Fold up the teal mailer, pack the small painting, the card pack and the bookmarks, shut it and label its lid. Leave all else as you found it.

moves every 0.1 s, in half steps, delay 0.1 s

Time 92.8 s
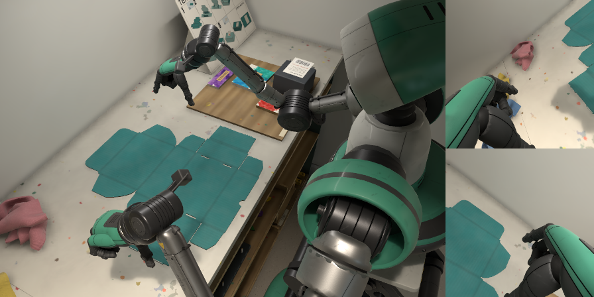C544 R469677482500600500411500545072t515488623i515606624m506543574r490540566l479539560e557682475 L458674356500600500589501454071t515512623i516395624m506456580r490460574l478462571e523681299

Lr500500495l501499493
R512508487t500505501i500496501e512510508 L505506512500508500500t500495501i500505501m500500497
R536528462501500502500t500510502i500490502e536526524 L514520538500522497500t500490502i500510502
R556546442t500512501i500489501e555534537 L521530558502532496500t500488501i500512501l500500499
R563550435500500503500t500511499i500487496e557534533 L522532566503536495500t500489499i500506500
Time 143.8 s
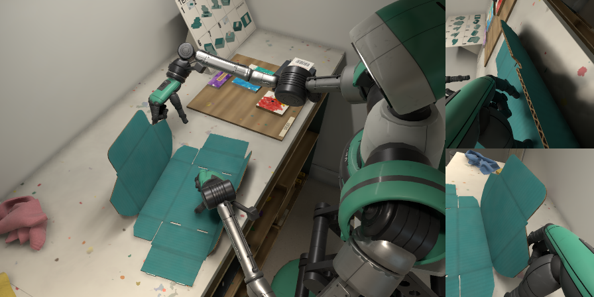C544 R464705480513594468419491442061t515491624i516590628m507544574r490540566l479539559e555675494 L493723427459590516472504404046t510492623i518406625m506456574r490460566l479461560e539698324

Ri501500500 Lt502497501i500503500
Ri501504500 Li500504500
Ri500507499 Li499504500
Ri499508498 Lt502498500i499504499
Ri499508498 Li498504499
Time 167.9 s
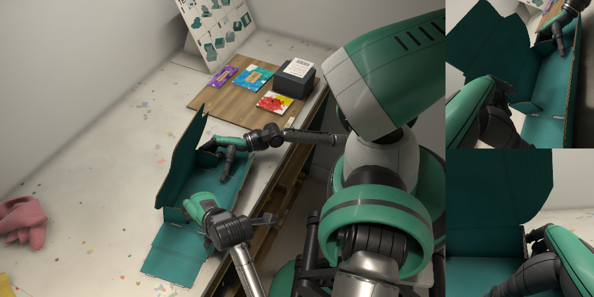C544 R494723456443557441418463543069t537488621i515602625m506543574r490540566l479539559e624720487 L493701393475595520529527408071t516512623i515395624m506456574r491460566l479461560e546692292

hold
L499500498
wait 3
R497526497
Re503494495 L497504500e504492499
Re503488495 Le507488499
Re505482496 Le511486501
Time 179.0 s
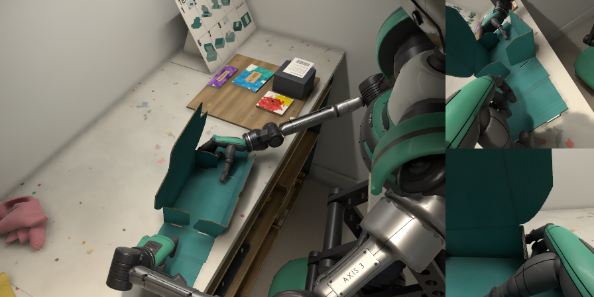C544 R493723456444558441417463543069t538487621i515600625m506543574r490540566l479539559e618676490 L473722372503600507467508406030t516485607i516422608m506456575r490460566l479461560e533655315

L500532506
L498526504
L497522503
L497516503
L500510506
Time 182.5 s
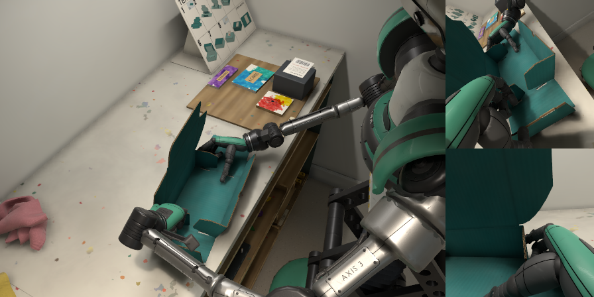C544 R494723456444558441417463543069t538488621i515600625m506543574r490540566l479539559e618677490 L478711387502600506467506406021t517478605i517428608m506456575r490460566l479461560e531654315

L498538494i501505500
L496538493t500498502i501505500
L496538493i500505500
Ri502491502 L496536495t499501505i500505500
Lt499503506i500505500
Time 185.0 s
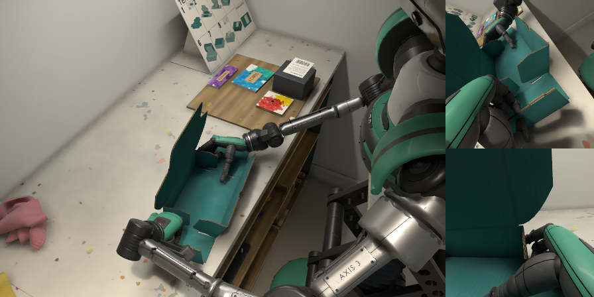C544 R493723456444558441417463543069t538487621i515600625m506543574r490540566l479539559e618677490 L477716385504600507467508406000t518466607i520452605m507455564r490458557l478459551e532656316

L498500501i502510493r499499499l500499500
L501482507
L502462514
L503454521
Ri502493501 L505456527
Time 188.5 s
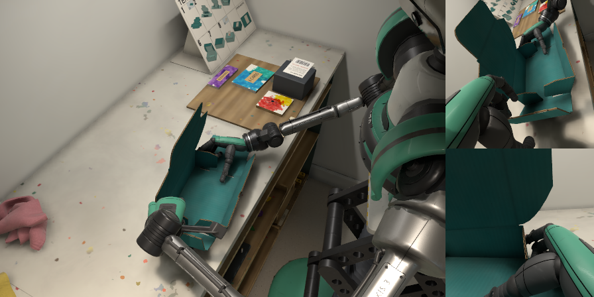C544 R493723456444558441417464543069t538487621i515599625m506543574r490540566l479539559e618677491 L481694380498599513505513401044t515494621i515413620m507457573r490460563l479461557e542646296

L505496466506464500500t500499501i500498501r500500502l500500502
L507496465506464500500t501498501l500500501
Ri502492502 L506496464506462500500t500499500
L505496466506462500500
Ri502493502 L507498471507462502500
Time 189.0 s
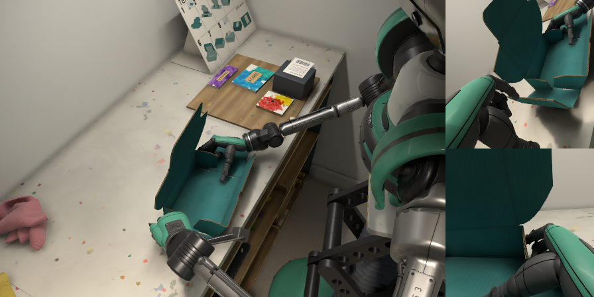C544 R493723456444558441417463543069t538487621i515599625m506543574r490540566l479539559e618677491 L483692370492598517539518410051t516499625i515408625m507456574r490460566l479461559e553633283

L508504475504462502500t499500500
L508510485504466502500
L507516496504470502500
L507520502503470503500
Ri502493501 L508520503504468505500
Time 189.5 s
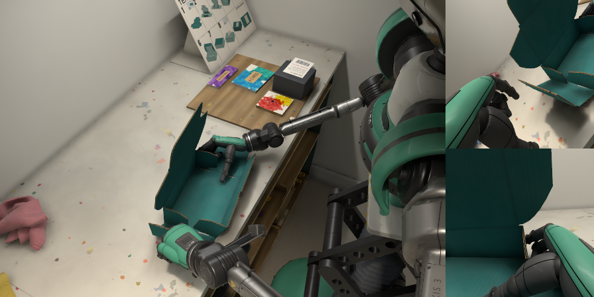C544 R493723456444558441417463543069t538488621i515600625m506543574r490540566l479539559e618677490 L485694365484597517568524430051t515499624i515407625m507456574r490460566l479461559e557620279

Ri502494501 L507520505504466505500
L505520503504464505500
L507522502505462506500
Ri501494502 L508524503504462507500e509552508
L508522503502466506500
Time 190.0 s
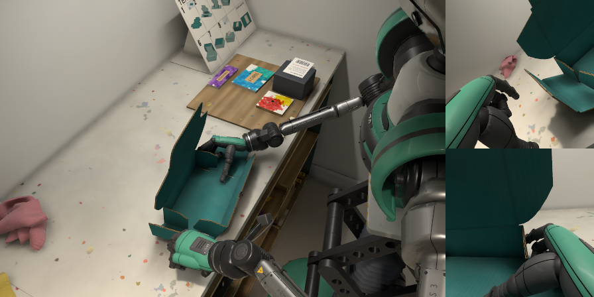C544 R494723456444558440417464543068t538488621i516599625m506543574r490540566l479539559e618676491 L488700366474595514585530457051t515499624i515407625m507456574r490460566l479461559e559630280

Ri501493502 L503510503501480504500
Ri502492502
L497502500500498500500
hold
hold
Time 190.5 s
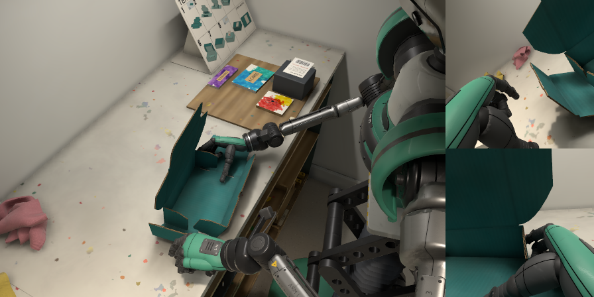C544 R493723456444558441417464543069t538488621i515600625m506543574r490540566l479539559e618676491 L489702366470595511589532469051t515499624i515408625m507456574r490460566l479461559e560634281

hold
hold
L498502501
L498504501
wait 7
Ri502494501
hold
hold
Ri501494502 L499516511510498487500
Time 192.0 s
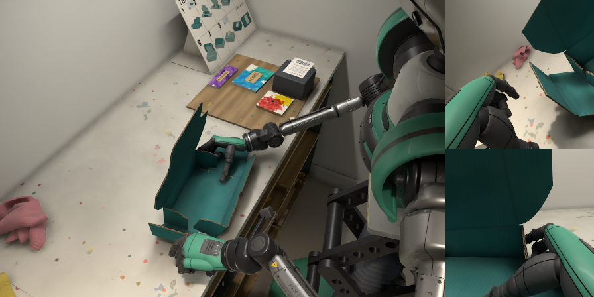C544 R494723456444558440417464543068t538488621i516599625m506543574r490540566l479539559e618676491 L489702366470595511589532469051t515499624i515408625m507456574r490460566l479461559e560635281

Ri501493502 L500530521520496475500
L499534527525496474500
Ri502491502 L502532527523496475500
L506522534520494483500
L514510544517492496500
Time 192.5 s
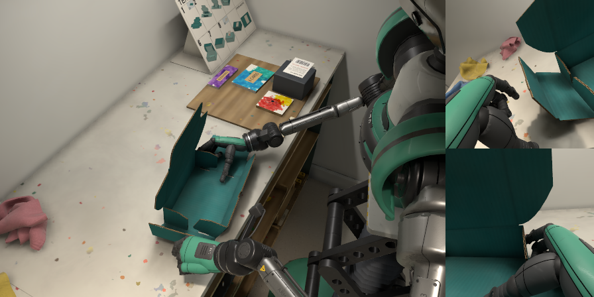C544 R493723456444558441417464543069t538488621i515599625m506543574r490540566l479539559e618676491 L490709373489595528596518477051t515499624i515408625m507456574r490460566l479461559e560643284

L518500545519492510500
L520494541522494523500
L520492538526496525500
L520494538528498523500e566554522
L518498540531500521500e574558531
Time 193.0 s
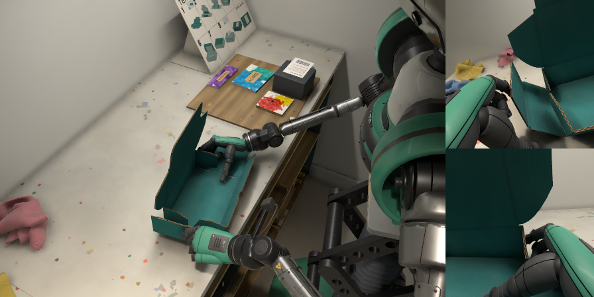C544 R493723456444558441417464543069t538488621i515599625m506543574r490540566l479539559e618676491 L496708385475585546593534488052t515499624i515407625m507456574r490460566l479461559e572656288

L518498543534504518500
Rm500501500 L516496549533510517500i505504502
L510498557532518512500i506510503
L501502560531526505500i507516504
Ri506491503m501500501 L497504558530532498500i508523506
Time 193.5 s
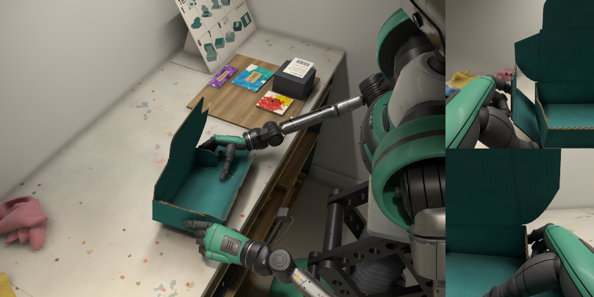C544 R494722458444558441417464544068t539490621i511601624m506544574r490540566l479539559e618676492 L497706393465563569587549499060t515499624i510390620m507456574r490460566l479461559e594671303

L494508558529534494500i509529507
Ri509487504 L493510559526538494500i510535508
Ri510485505m500499501 L495510562518544490500i510541508
L488506544507540489500i508525502
Ri508488503 L498502544490534488500
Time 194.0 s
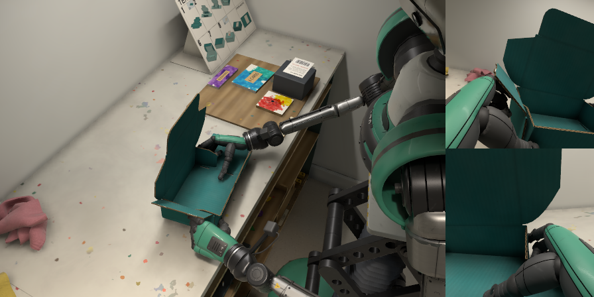C544 R493722458443557441418464544066t539493622i513604624m507544575r490540566l479539559e618676491 L494708402486546588590544491050t515499624i512412626m507456574r490460566l479461559e584676308

Ri508487504m500500499 L510500549474528488500i508517501
Ri510486505 L516502549468520490500i509517501
L519510544465516493500
Rm499500500 L518510540464514494500i509518501
R498502504500500500500i512481506 L498500504500500500500t500501500i510518501e500500500
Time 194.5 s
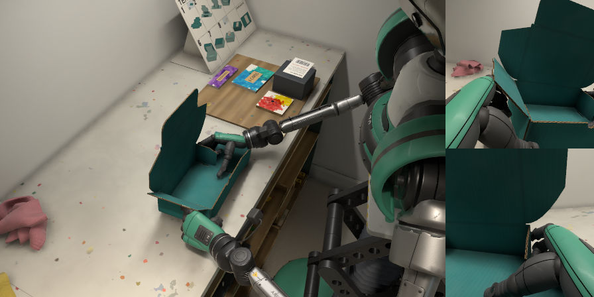C544 R493722460443557441418465545067t538495623i511610621m507544574r490540566l479539559e618675492 L493708405496563578592533478052t515499624i512407625m507456574r490460566l479461559e555656294

Ri513481506 L498500504500500500500
Li508509500
Rt483502500i507491502 Li505502500
Ri505492502m501500500 Lt499495500i503498500
Ri504493502 Li502495500
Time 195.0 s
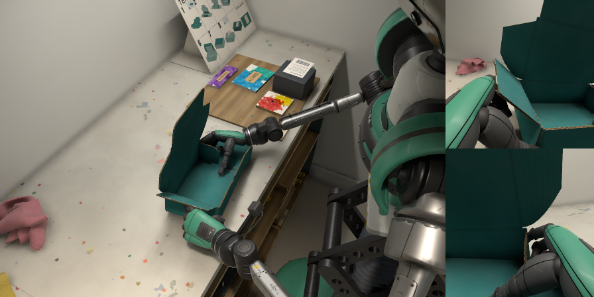C544 R493721462443555439418469548067t531490622i520599626m506544574r490540566l479539559e618675493 L492708405494564577592533480049t516504624i520422626m507456574r490460566l479461559e557657294

Ri503493502 Lt499494501i502492500
Ri502492502 Li501490500
Lt499494501i501488500
Li501487500
Ri503491502 Li501489499
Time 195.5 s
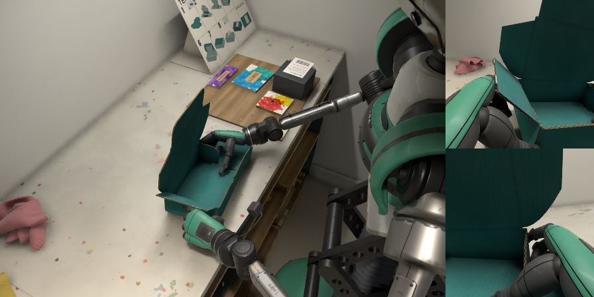C544 R493721462443556439418468548068t530489622i518600625m507544574r490540566l479539559e618675494 L493708405495564577592532479051t515501624i519414626m507456574r490460566l479461559e556657294

Ri503491502 Lt499494501i500492499
Ri502492502 Lt500497500i498498499
Ri502492502 Lt501496501i497502500m500500499r500500499
Ri502492502 Li497503500m500500498r500500498l500500498
Ri502492502
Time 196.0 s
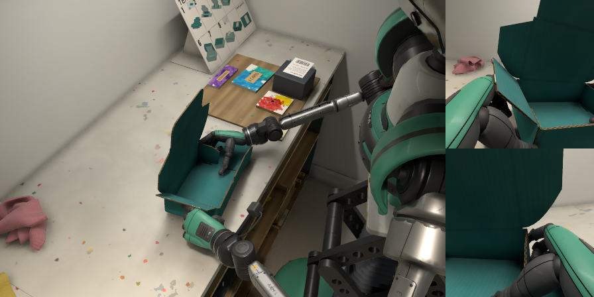C544 R493721461444556439418468547068t530489622i517600625m507544574r490540566l479539559e618675494 L493708405496564577592532478055t513502624i515407626m507456573r490460565l479461559e556657294

Ri502492502 Lm500500498r500499498
hold
Ri502492502m499500500
hold
hold
Lm500500499r500500499l501499499
hold
hold
Rm501500501
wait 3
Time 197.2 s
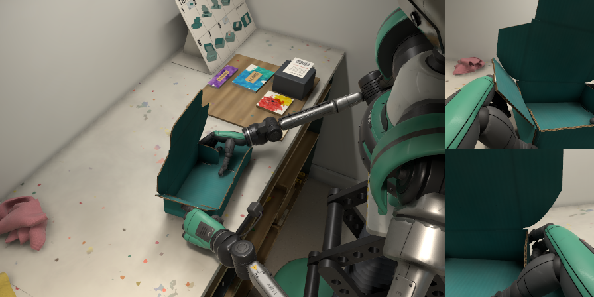C544 R493721461444556439418468547067t529489622i515600625m507544574r490540566l479539559e618675493 L493708405496564576592532478055t513502624i514407626m507456570r490459562l479460557e556657294

hold
hold
hold
hold
hold
Rm499500500
hold
Ri503492502
hold
hold
hold
hold
Rm501500500
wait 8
Rm499500500
hold
hold
Ri504492502
hold
hold
Rm501500500
hold
hold
Ri503493502
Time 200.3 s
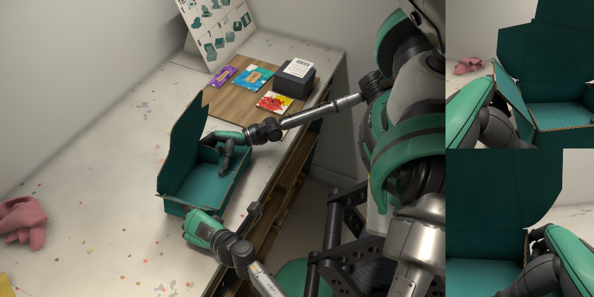C544 R493721461444556439418468547067t529489622i516599625m507544574r490540566l479539559e618675493 L493708405496565576592532478055t513502624i513407625m507456570r490459562l479460557e556657294

hold
hold
Ri503492502
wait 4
L497502497
L498504489
L496506483
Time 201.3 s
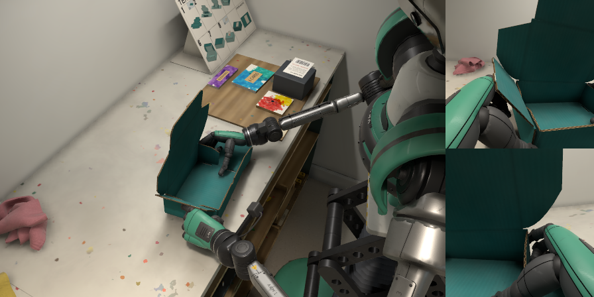C544 R493721461443556439418468547067t529489622i516599625m507544574r490540566l479539559e618675493 L493708404496564576592532478055t513502624i513407625m507456570r490459562l479460557e556657294

Ri502492502 L493506480
L488506471
L487504461
Ri501493501 L487504454
Ri500494501 L485504449
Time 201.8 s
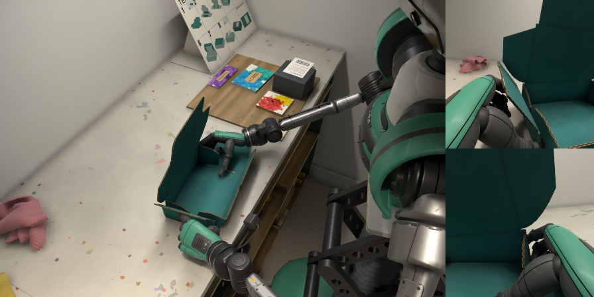C544 R493721460444556439418467546067t527489622i517598626m507544574r490540566l479539559e618675493 L490710397496565576592533477050t515497625i515409626m507456570r490459562l479460557e562658293

L484504445
L482504442
L479504442e527506498
Ri500494501 L476502439e523504499
L478502437t500503499i500498499m500500504r500501504l500501503e517502498
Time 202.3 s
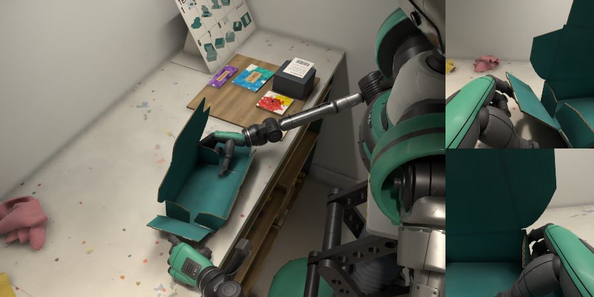C544 R493721460444556439418467546066t527489622i516597626m507544574r490540566l479539559e618675493 L486711382496565576592533477050t515497625i515408626m507456570r490459562l479460557e570659291

L479502442t500501500i500501500m500500503r500501503l500501502e511500498
L487502466t500502499i500499500m500500503r500500502l500500502e504500499
L494500490i500499500r500500501l500500501
Rt487503500
Rt487504501
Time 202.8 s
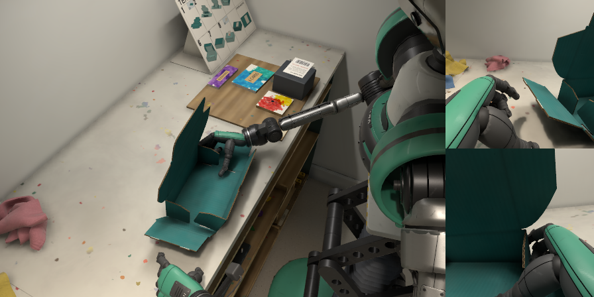C544 R493721460444556439417467546066t526489622i515597626m507544574r490540566l479539559e618675493 L481712371496565576592533477052t515499624i515407626m507457574r490460565l479461559e573659290

Rt488503501
Rt490503501
Rt488503500 L502498499
hold
Rt487502500
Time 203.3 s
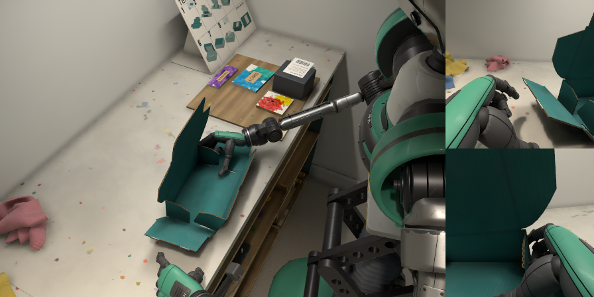C544 R493721460444556440417467546066t526490622i515597626m507544574r490540566l479539559e618675493 L482711371496565576592533477053t515500624i515407625m507457574r490460566l479461560e573659290

Rt486503500
L500500500
Rt485503501
Rt484503501
hold
Rt483503500
hold
Rt482503500
Ri502495502
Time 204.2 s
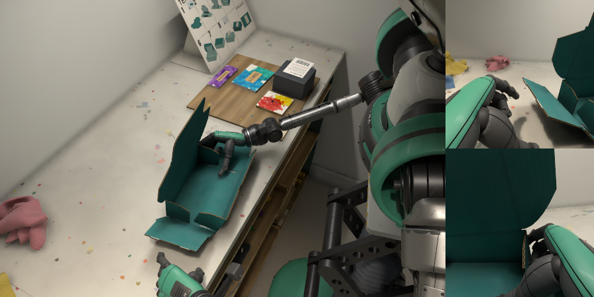C544 R493721460444556439418467546066t525490623i515598626m507544574r490540566l479539559e618675493 L482711371496565576592533477053t515500624i515407625m507457574r490460566l479461560e573659290

Rt481504500
hold
Rt480504499i502493501
Ri502494501
hold
Rt483504500
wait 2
Rt481503499
Rt480503499
Ri501495501
Rt481504500
hold
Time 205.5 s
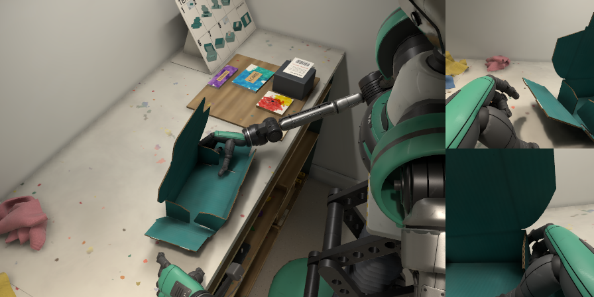C544 R493721460444556439418468547065t524491623i515597626m507544574r490540566l479539559e618675493 L482711371496565576592533477053t515500624i515407625m507457574r490460566l479461560e573659290

Rt480504500
Rt479503499i501495501
Rt478503499
hold
Rt478504499
Rt477504498i502495501
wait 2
Rt478504499
Rt477505499m499500500
Rt477504499
Rt480504499
Rt478504499
Rt477504498
Ri503495502
Rm501500500
Rt478504499
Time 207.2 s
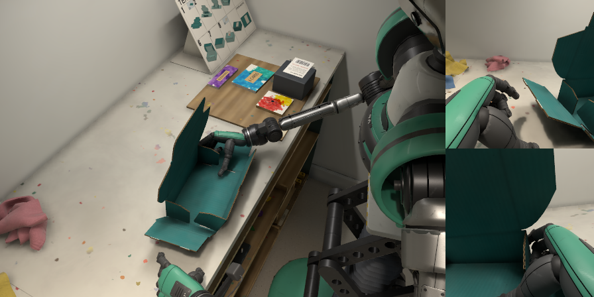C544 R493721460444556439418468547066t523490623i516598626m506544574r490540566l479539559e618675493 L482711371496565576592533477053t515500624i515407625m507457574r490460566l479461560e573659290

Rt479504499
Ri502494501
Ri502495501
hold
Ri501496501
hold
Rt478503499
hold
Rt477504498
hold
Rt476504498i501496501
Rt478504499
Ri502496501
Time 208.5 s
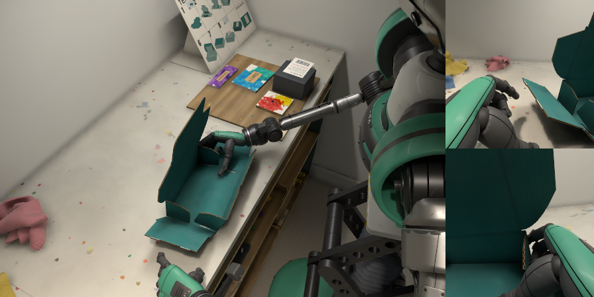C544 R493721460444556439418468547065t522491623i515598626m507544574r490540566l479539559e618675493 L482711371496565576592533477053t515500624i515407625m507457574r490460566l479461560e573659290

hold
Rt477503498
hold
hold
Rt476504498
hold
hold
hold
Rt475504498
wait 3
Rt475504497
Rt474504497
hold
Rt477504498
hold
Rt478503498m499500500
Rt479503498
R504516502 L499478498495498504500
R506520500512498505500t477504498 L497434497486496515500
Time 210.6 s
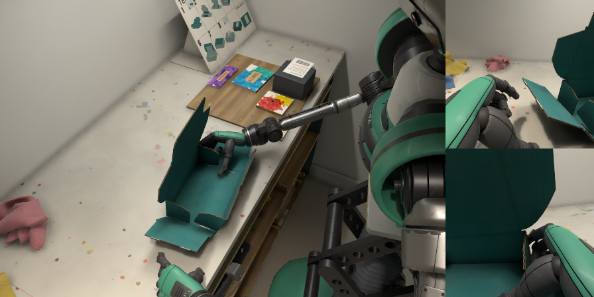C544 R493721460444556439418468547065t522491623i515598626m506544574r490540566l479539559e618675493 L482709370494566575591534477053t515500624i515407625m507457574r490460566l479461560e573657289

R507522499514496507500 L501406507480494525500
R507524496514496507500 L509406532478492527500
R507528496515498505500t477502498m501500500 L515418561479490528500
R507530496516498507500t477501498i503492502 L521434580481486527500e441450495
R508532493516498507500 L520456588483486523500
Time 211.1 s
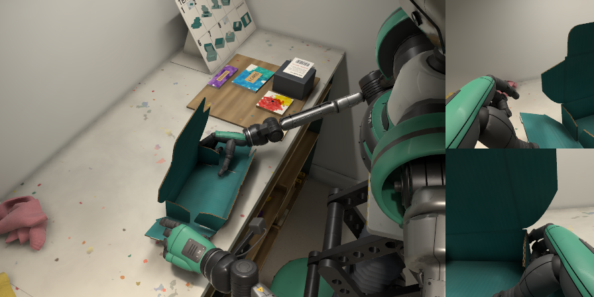C544 R494721460444557440417465544063t526494624i515601625m506544574r490540566l479539559e618675493 L483688379473574562583550477053t515500624i515407625m507457574r490460566l479461560e565637280

R509534492516498507500t475500498i503491502 L517484596485490516500
R511536491518498508500 L513508602491494511500
R509538489518498508500 L510526604
R509538492t472499499i503490503 L506526584
R508536493514500507500 L501514544e489532533
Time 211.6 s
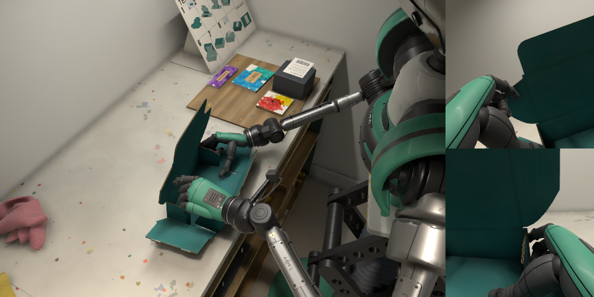C544 R495722459445559441417462540062t533497624i516602624m507544574r490540566l479539559e618674494 L488689407461575553579557478053t515500624i515407625m507457574r490460566l479461560e557660296

Le494502505
Rt469497498
Rt470497498
Rt469497498i501488503
Rt468497498
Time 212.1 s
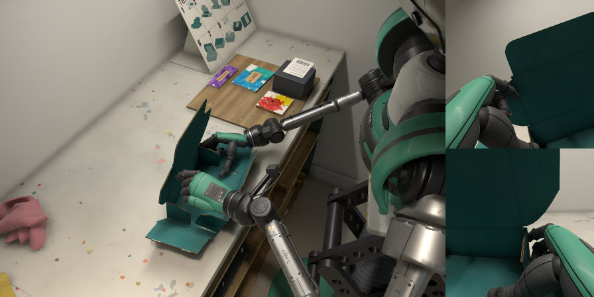C544 R495722459445559441417461540062t533497623i515604624m507544574r490540566l479539559e618674495 L488689408461575553579557478053t515500624i515407625m507457574r490460566l479461560e556660297

Rt467498498 L496502498
hold
Rt466498498i502488503
hold
hold
Rt465498498
hold
Rt464499498
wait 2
Rt465498497
Rt463498497i503488503
Rt464498497
hold
Rt463499497i503489503
hold
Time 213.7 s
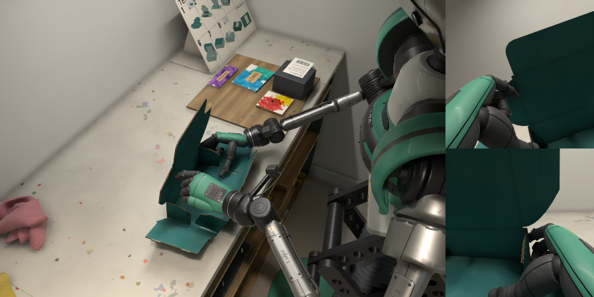C544 R495722459445559441417462540061t532497624i515603624m507544574r490540566l479539559e618674494 L488689408461575553579557478053t515500624i515407625m507457574r490460566l479461560e556660297

hold
Rt462499496
hold
Rt461499496
Rt460500496
hold
hold
Rt460499495
Ri504488503
hold
hold
R506538495
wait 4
L474496501
L453492503
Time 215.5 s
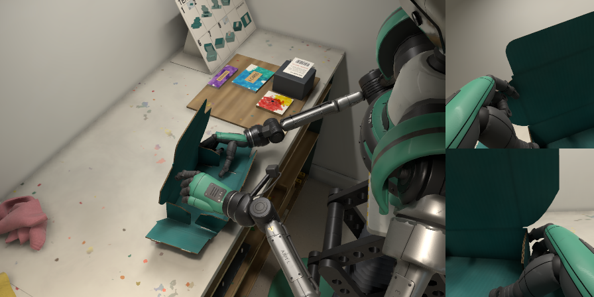C544 R495722459445559441417462541061t531497624i515602624m507544574r490540566l479539559e618674494 L487689408461575553579557478053t515500624i515407625m507457574r490460566l479461560e555660298

Rt461499495 L445496510
L446500514
L448506516i500499500
L448510516
Ri504489503 L449516515i500498500
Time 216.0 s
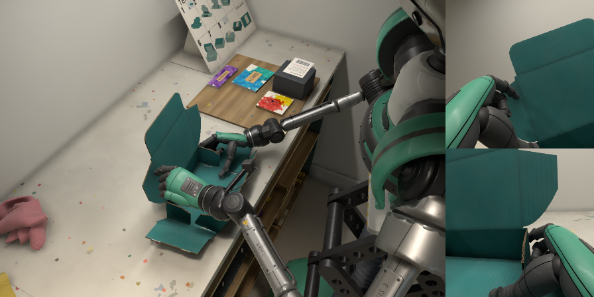C544 R495722459445559441417462541061t531497624i515602624m507544574r490540566l479539559e618674494 L473689412461575553579557478052t515500624i515408626m507457574r490460566l479461560e548662305

L458518512
L500502497i500497499
Rt461499495 L544482478e520482462
Rt462499496 L554476449
L543480424i500499500
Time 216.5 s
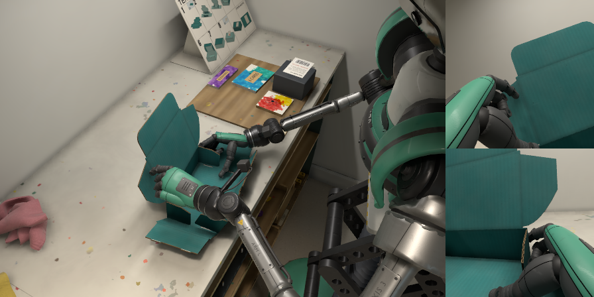C544 R495722459445558441417462541061t532497624i516603624m507544574r490540566l479539559e618674494 L475688410461575553579557478053t515500624i515406625m507457574r490460566l479461560e549662304

L533484409
Rt463499496 L527490406502500496500i500501500
L520502407507504489500e533404435
L511516409512510480500e525402447
Rt463498496 L504526415513512473500
